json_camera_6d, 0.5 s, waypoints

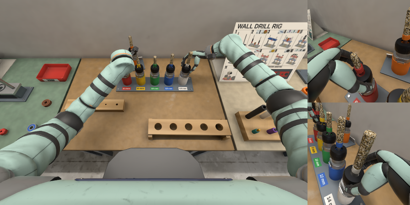R 173 -182 643, -39 66 64, -56 -72 41, 42, tips 13 11 105, 20 65 105, 5 65 106. L -159 -182 638, 21 5 98, 91 36 -21, 43, tips 13 -10 105, 20 -67 106, 5 -66 106. Base. Head 0 56. Camera 1396, 0 -49 -87
{"right": {"position": [0.173, -0.182, 0.643], "rotation": [-0.735, 0.200, -0.648, -0.556, -0.725, 0.407], "gripper": 0.042, "thumb": [0.013, 0.011, 0.105], "index": [0.020, 0.065, 0.105], "middle": [0.005, 0.065, 0.106]}, "left": {"position": [-0.159, -0.182, 0.638], "rotation": [0.358, -0.933, -0.030, 0.911, 0.356, -0.209], "gripper": 0.043, "thumb": [0.013, -0.010, 0.105], "index": [0.020, -0.067, 0.106], "middle": [0.005, -0.066, 0.106]}, "base": [0.000, 0.000, 0.000], "head": [0.000, 0.979]}

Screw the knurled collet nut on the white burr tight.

{"right": {"position": [0.171, -0.182, 0.641], "rotation": [-0.716, 0.225, -0.661, -0.586, -0.708, 0.393], "gripper": 0.025, "thumb": [0.013, 0.023, 0.103], "index": [0.019, 0.059, 0.105], "middle": [0.005, 0.058, 0.104]}, "left": {"position": [-0.160, -0.179, 0.639], "rotation": [0.330, -0.944, -0.013, 0.927, 0.326, -0.185], "gripper": 0.039, "thumb": [0.013, -0.012, 0.105], "index": [0.020, -0.059, 0.106], "middle": [0.006, -0.062, 0.105]}, "base": [0.000, 0.000, 0.000], "head": [-0.001, 0.979]}
